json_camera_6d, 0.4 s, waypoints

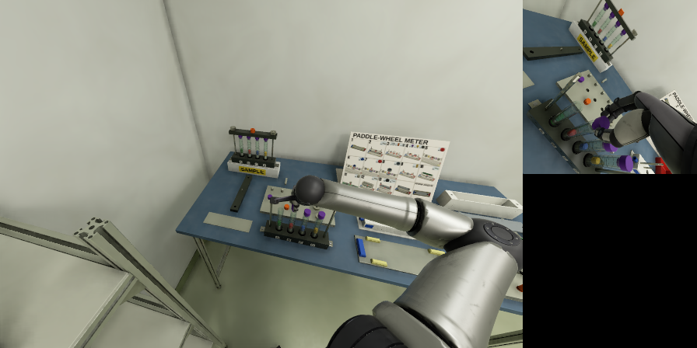R 117 109 601, 0 76 65, 15 -64 76, 16, tips 12 24 104, 20 53 105, 6 52 105, -9 36 47. Base. Head -24 40. Camera 1508, 0 -77 -64
{"arm": {"position": [0.117, 0.109, 0.601], "rotation": [-0.989, -0.095, 0.112, 0.146, -0.638, 0.756], "gripper": 0.016, "thumb": [0.012, 0.024, 0.104], "index": [0.020, 0.053, 0.105], "middle": [0.006, 0.052, 0.105], "ring": [-0.009, 0.036, 0.047]}, "base": [0.000, 0.000, 0.000], "head": [-0.420, 0.696]}

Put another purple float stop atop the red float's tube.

{"arm": {"position": [0.118, 0.118, 0.608], "rotation": [-0.989, -0.094, 0.112, 0.146, -0.638, 0.756], "gripper": 0.001, "thumb": [0.013, 0.032, 0.102], "index": [0.020, 0.049, 0.104], "middle": [0.005, 0.047, 0.103], "ring": [-0.009, 0.036, 0.047]}, "base": [0.000, 0.000, 0.000], "head": [-0.420, 0.695]}
